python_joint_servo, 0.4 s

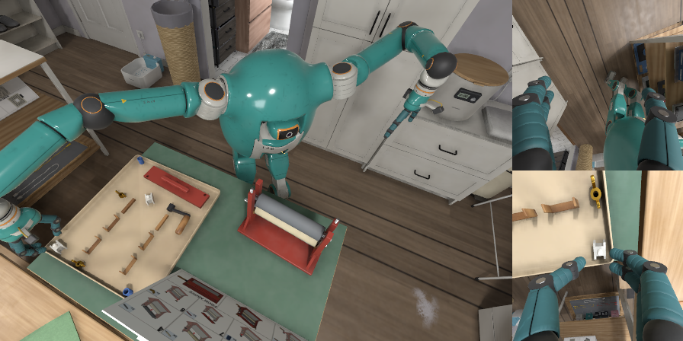R joints 88 104 -96 44 122 -82 4, 338 -768 76, 0 0 -100, 68 -74 0, 34, tips 0 -26 146, 12 25 147, -12 25 146. L joints 113 137 -74 136 -62 97 -38, 240 420 182, 0 0 -100, 42 -91 0, 126, tips 0 75 145, 12 -74 147, -12 -74 147. Torso joints 428. Base. Camera 725 -290 782, -55 19 -81, 27 96 5
right.servo_j([1.538, 1.822, -1.682, 0.766, 2.134, -1.422, 0.061])
right.gripper.move(0.034)
right.move_thumb(0.000, -0.026, 0.146)
right.move_index(0.012, 0.025, 0.147)
right.move_middle(-0.012, 0.025, 0.146)
left.servo_j([1.974, 2.387, -1.289, 2.376, -1.084, 1.701, -0.666])
left.gripper.move(0.126)
left.move_thumb(0.000, 0.075, 0.145)
left.move_index(0.012, -0.074, 0.147)
left.move_middle(-0.012, -0.074, 0.147)
torso.move(0.428)
base.move(0.000, 0.000, 0.000)

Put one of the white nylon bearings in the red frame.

right.servo_j([1.529, 1.821, -1.681, 0.770, 2.140, -1.413, 0.063])
right.move_middle(-0.012, 0.025, 0.147)
